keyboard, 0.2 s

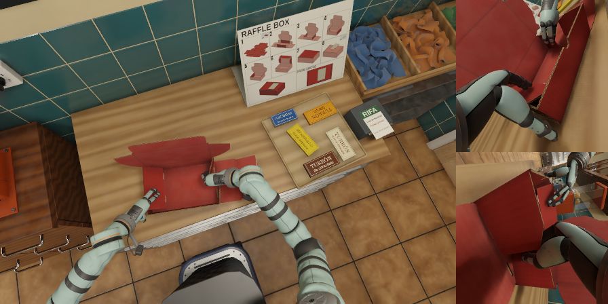R -59 972 218, -24 86 46, -96 -14 -23, 0, tips 14 35 104, 18 45 105, 4 41 105. L -255 950 104, 8 98 19, -42 20 -88, 81, tips 13 11 103, 17 -88 105, 4 -91 105. Base. Camera 1010, 0 95 30, 100 -1 0

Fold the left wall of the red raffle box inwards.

L> a7 w4 k1 e8
